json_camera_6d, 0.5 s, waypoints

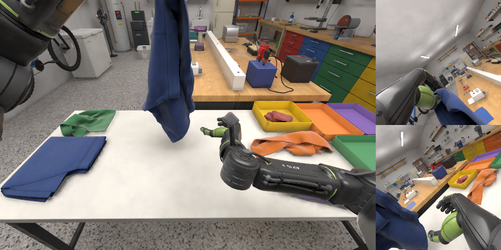R 83 1 532, -54 -20 82, 82 -36 45, 59, tips 15 10 124, 21 84 125, 3 84 125, -13 84 121, -28 86 110. L -57 -365 397, 0 7 100, 0 100 -7, 0, tips 16 -42 123, 21 -58 125, 4 -56 124, -13 -52 122, -28 -55 109. Base. Head 0 38. Camera 561, 0 -79 -62
{"right": {"position": [0.083, 0.001, 0.532], "rotation": [-0.201, -0.911, -0.359, 0.815, -0.359, 0.454], "gripper": 0.059, "thumb": [0.015, 0.010, 0.124], "index": [0.021, 0.084, 0.125], "middle": [0.003, 0.084, 0.125], "ring": [-0.013, 0.084, 0.121], "little": [-0.028, 0.086, 0.110]}, "left": {"position": [-0.057, -0.365, 0.397], "rotation": [1.000, 0.002, -0.001, -0.002, 0.998, -0.067], "gripper": 0.000, "thumb": [0.016, -0.042, 0.123], "index": [0.021, -0.058, 0.125], "middle": [0.004, -0.056, 0.124], "ring": [-0.013, -0.052, 0.122], "little": [-0.028, -0.055, 0.109]}, "base": [0.000, 0.000, 0.000], "head": [-0.001, 0.665]}

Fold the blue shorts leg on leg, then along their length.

{"right": {"position": [0.083, 0.001, 0.532], "rotation": [-0.201, -0.911, -0.359, 0.816, -0.359, 0.454], "gripper": 0.058, "thumb": [0.015, 0.010, 0.124], "index": [0.021, 0.083, 0.125], "middle": [0.004, 0.083, 0.125], "ring": [-0.013, 0.084, 0.121], "little": [-0.028, 0.086, 0.110]}, "left": {"position": [-0.057, -0.365, 0.397], "rotation": [1.000, 0.002, -0.002, -0.002, 0.997, -0.071], "gripper": 0.000, "thumb": [0.017, -0.052, 0.119], "index": [0.020, -0.050, 0.122], "middle": [0.004, -0.054, 0.123], "ring": [-0.013, -0.052, 0.122], "little": [-0.027, -0.055, 0.109]}, "base": [0.001, 0.000, 0.000], "head": [-0.001, 0.667]}
